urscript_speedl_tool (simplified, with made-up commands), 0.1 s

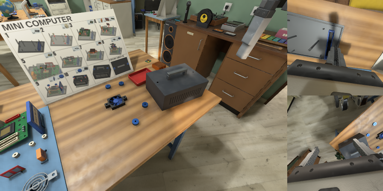R 264 111 246, 0 100 0, -100 0 -10, 110. L -612 325 281, 0 100 0, 84 0 54, 8. Base. Head -6 45. Camera 370, 0 70 71, 100 0 0

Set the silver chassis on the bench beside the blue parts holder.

right: speedl(in_tool([0.000, 0.000, 0.000, 0.00, 0.00, 0.00]), a=5)
right: rq_move(0)
left: speedl(in_tool([0.000, -0.004, -0.025, 0.00, 0.00, 0.00]), a=5)
left: rq_move(254)
set_base([0.000, 0.000, 0.00])
set_head([0.00, 0.00])
